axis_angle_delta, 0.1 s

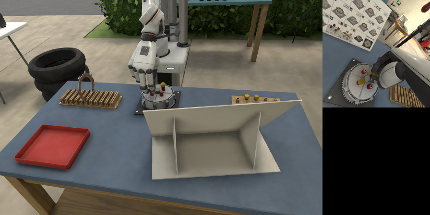R 548 86 102, -1 -1 -100, 99 -10 -1, 9, tips 21 51 176, 34 80 177, 9 82 177, -15 61 80, -31 60 72. Base. Camera 1304 316 636, -75 -19 -64, -19 98 -7

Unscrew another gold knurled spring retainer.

position: 0.1 -0.1 0.0; rotation: 0.10 -0.03 1.00 6.4; gripper: 0.0; thumb: 0.0 2.4 -0.9; index: -0.2 -0.9 -0.4; middle: -0.1 -0.9 -0.4; ring: 0.0 0.0 0.0; little: 0.1 0.0 0.0
base: 0.0 0.0 0.0
